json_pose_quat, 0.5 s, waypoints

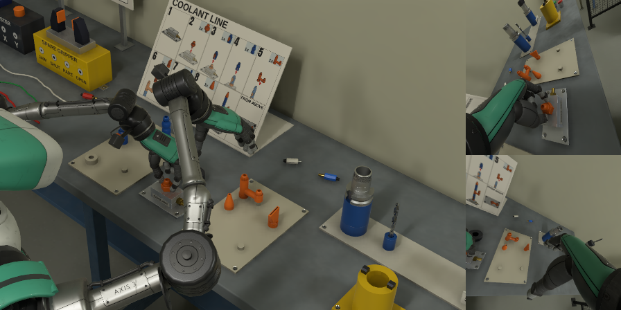R 557 -6 277, 0 0 -100, 100 0 0, 96, tips 15 -12 123, 21 106 124, 4 106 125, -13 107 122, -28 104 102. L 535 194 54, 0 0 -100, -73 68 0, 7, tips 5 -31 125, 26 -63 126, 7 -43 70, -10 -40 64, -22 -40 57. Camera -70 -1083 1249, 41 67 -62, 86 -50 3
{"right": {"position": [0.557, -0.006, 0.277], "rotation": [0.000, -0.707, -0.707, 0.000], "gripper": 0.096, "thumb": [0.015, -0.012, 0.123], "index": [0.021, 0.106, 0.124], "middle": [0.004, 0.106, 0.125], "ring": [-0.013, 0.107, 0.122], "little": [-0.028, 0.104, 0.102]}, "left": {"position": [0.535, 0.194, 0.054], "rotation": [0.000, -0.400, 0.916, -0.002], "gripper": 0.007, "thumb": [0.005, -0.031, 0.125], "index": [0.026, -0.063, 0.126], "middle": [0.007, -0.043, 0.070], "ring": [-0.010, -0.040, 0.064], "little": [-0.022, -0.040, 0.057]}}

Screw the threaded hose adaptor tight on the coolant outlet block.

{"right": {"position": [0.558, -0.006, 0.277]}, "left": {"thumb": [-0.002, -0.030, 0.125], "index": [0.032, -0.063, 0.126], "ring": [-0.010, -0.040, 0.063]}}
